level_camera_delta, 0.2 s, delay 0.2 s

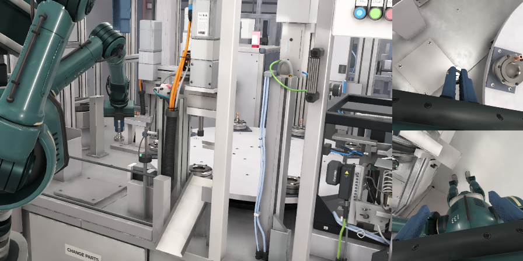R -166 39 1047, 0 100 0, 29 0 -96, 110. L -275 443 1692, -7 89 45, 99 0 16, 8. Camera 696, 1 25 97, 100 -4 0

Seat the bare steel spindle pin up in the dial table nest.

R500500500 L596493541500527499492
